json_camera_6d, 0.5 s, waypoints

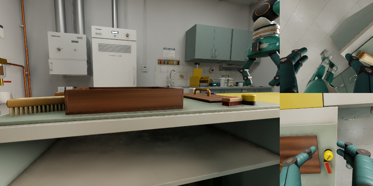R 430 -41 380, 0 100 9, 21 8 -97, 53, tips 0 -35 145, 12 35 146, -12 35 146. L -433 -58 138, 0 100 8, 62 -7 78, 100, tips 0 59 146, 12 -58 147, -12 -58 147. Base. Camera 941, 0 -100 -9
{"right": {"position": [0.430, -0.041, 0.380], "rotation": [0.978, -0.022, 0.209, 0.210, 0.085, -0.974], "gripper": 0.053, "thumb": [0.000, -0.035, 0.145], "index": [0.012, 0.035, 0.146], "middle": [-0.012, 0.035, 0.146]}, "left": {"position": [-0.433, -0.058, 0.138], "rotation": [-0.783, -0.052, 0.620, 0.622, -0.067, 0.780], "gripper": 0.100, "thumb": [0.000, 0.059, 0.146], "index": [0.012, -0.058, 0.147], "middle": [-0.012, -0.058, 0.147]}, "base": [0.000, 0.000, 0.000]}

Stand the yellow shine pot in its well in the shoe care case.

{"right": {"position": [0.378, -0.029, 0.369], "rotation": [0.978, -0.022, 0.209, 0.210, 0.085, -0.974], "gripper": 0.050, "thumb": [0.000, -0.034, 0.146], "index": [0.012, 0.033, 0.147], "middle": [-0.012, 0.033, 0.147]}, "left": {"position": [-0.432, -0.058, 0.139], "rotation": [-0.783, -0.052, 0.619, 0.622, -0.067, 0.780], "gripper": 0.100, "thumb": [0.000, 0.059, 0.146], "index": [0.012, -0.057, 0.147], "middle": [-0.012, -0.057, 0.147]}, "base": [0.000, 0.000, 0.000]}
